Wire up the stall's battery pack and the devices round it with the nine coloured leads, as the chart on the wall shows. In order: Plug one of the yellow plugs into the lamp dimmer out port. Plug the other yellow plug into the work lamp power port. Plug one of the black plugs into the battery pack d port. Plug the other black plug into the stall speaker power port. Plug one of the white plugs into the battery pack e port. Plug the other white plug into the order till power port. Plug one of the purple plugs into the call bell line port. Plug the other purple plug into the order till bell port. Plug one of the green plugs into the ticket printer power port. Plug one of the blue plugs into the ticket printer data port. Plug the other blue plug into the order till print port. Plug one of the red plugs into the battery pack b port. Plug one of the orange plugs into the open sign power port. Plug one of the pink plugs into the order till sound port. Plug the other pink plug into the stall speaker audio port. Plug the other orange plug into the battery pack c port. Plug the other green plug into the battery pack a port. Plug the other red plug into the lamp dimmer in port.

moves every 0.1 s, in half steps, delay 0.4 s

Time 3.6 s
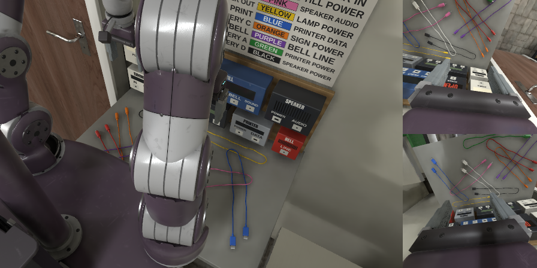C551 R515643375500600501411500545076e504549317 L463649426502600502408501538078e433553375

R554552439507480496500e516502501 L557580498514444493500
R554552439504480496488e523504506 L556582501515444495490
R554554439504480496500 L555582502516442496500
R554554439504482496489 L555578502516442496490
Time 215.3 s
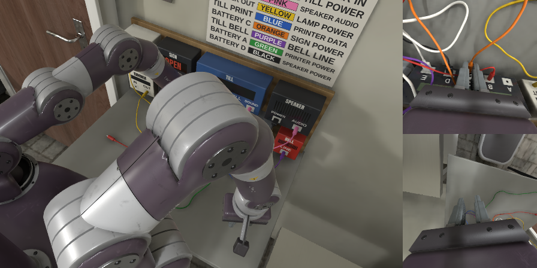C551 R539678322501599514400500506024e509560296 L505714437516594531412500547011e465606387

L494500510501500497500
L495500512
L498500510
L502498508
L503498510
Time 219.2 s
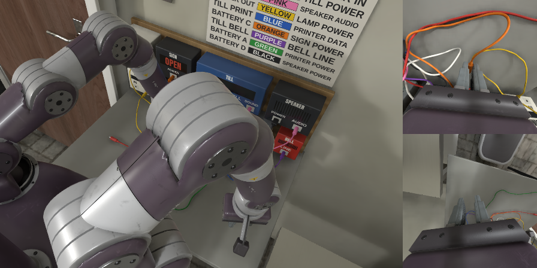C551 R539678322501599514400500506024e509560296 L493714419511597522411500546011e464596384

L533486548515500495500
L531498549e506528513
Re504500503 L529508544500500500500
L518516531495500503500
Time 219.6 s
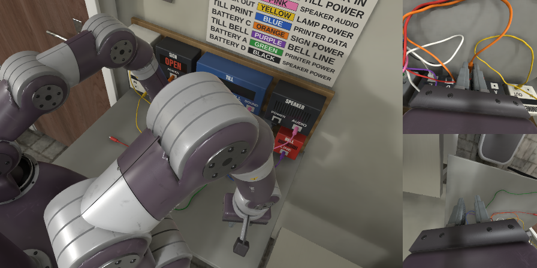C551 R539678322501599514400500506024e509560296 L498710426516591538411496546011e464598381

L509520518491498504500
L503518505492500502500
L499508498496500500500
L499502498498500501500
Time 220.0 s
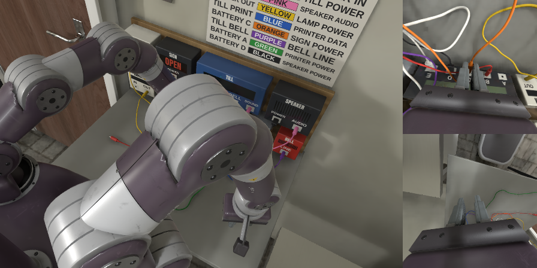C551 R539678322501599514400500506024e509560296 L505711436516590540411495546011e466603385

hold
L499500498
hold
hold
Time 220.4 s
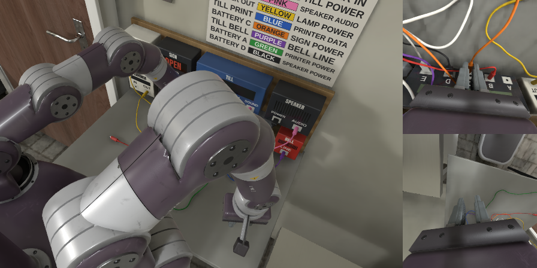C551 R539678322501599514400500506024e509560296 L505714437514592536411496546011e466607386

hold
hold
L496498500498500501500
L493498504
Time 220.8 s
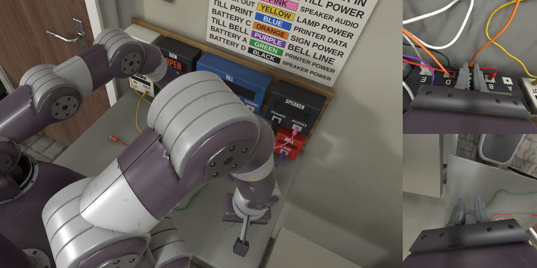C551 R539678322501599514400500506024e509560296 L506714437514592536411496546011e466607386

L490498507498502501500
L491496509498502501500
L494496510
L498498510
L502498508
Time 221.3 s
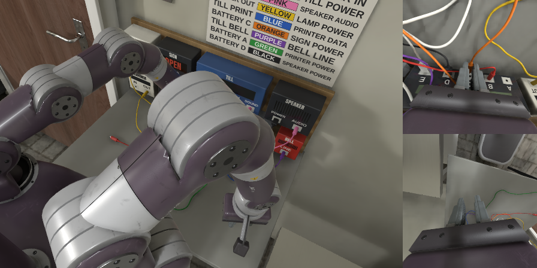C551 R539678322501599514400500506024e509560296 L505714438513593534412495547011e466607387

L504498509
L506498508
L504498509
L506498513
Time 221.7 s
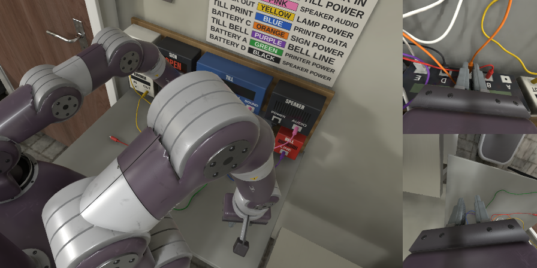C551 R539678322501599514400500506024e509560296 L505714440513593534412495547011e465608388

L507498514
L508498516
L508498516
hold
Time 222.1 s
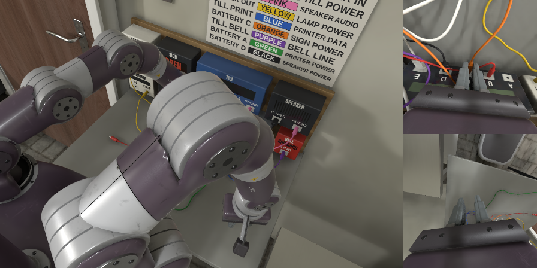C551 R539678322501599514400500506024e509560296 L505714442513593534412495547011e465610388

hold
L504498509
L502496504
L500496500
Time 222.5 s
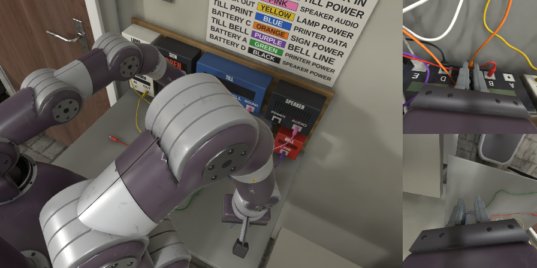C551 R538678321501599514400500506024e509560296 L506714442513593533412495547011e465611389

L498496496
hold
hold
L499496498498500501514
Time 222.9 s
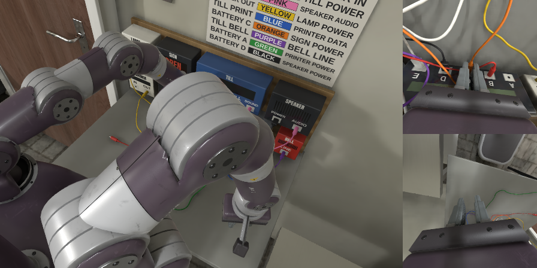C551 R539678322501599514400500506024e509560296 L506714442513593534412495547011e465610388

L499496498498500501506
L497498499501500497500
L496498500506500495500
L496498500513500491500
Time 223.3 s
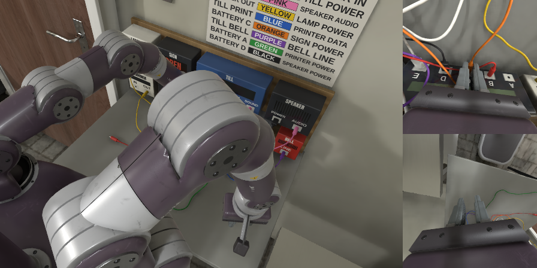C551 R539678322501599514400500506024e509560296 L506714442513593534412495547025e465610388

L496500497515500490500
L499502494512502489500
L499500494509502491500
hold
